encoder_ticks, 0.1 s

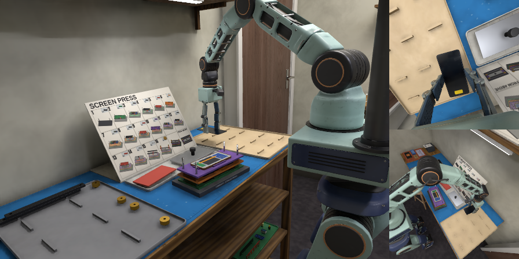R joints 15 50 -8 80 8 50 -17, 583 -201 80, 0 0 -100, 15 99 0, 61. Torso joints 429. Base. Camera -134 818 430, 60 -75 -28, -79 -61 -5
2215,2619,1952,2958,2145,2620,1857,61,429,0,0,2048

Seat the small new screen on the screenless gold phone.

2187,2575,1922,2977,2161,2652,1957,53,429,0,0,2048
